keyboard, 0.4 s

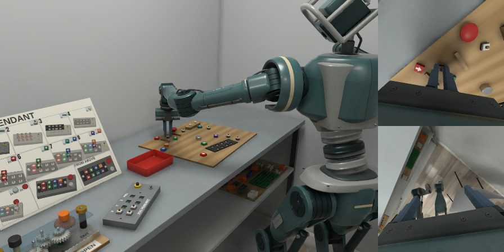R 662 344 1420, 0 100 0, 98 0 18, 110. L -98 520 1399, -1 100 0, 99 1 11, 12. Base. Camera 549, 0 33 95, 100 0 0

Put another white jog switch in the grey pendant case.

L> r13 s1 x12
